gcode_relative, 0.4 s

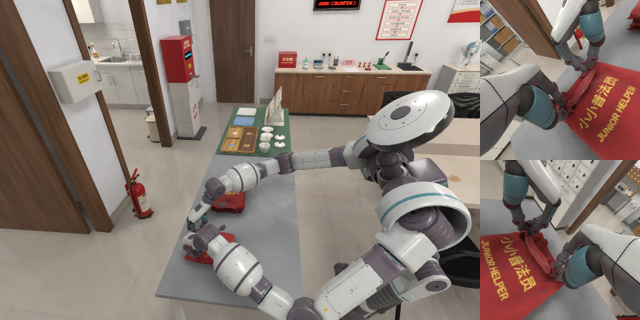R 895 -25 60, -1 4 -100, 81 58 1, 0, tips 22 53 151, 30 71 154, 5 68 153. L 876 112 60, 1 0 -100, -89 46 -1, 0, tips 24 -52 152, 33 -70 154, 7 -66 152. Base. Camera 543 809 1075, 13 -82 -55, -99 -14 -2

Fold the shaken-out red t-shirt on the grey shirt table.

T1 G91 G1 X3.9 Y-0.4 Z-10.0 A-0.1 B-0.2 C-1.0 S0.0
T2 G91 G1 X2.9 Y0.3 Z-9.1
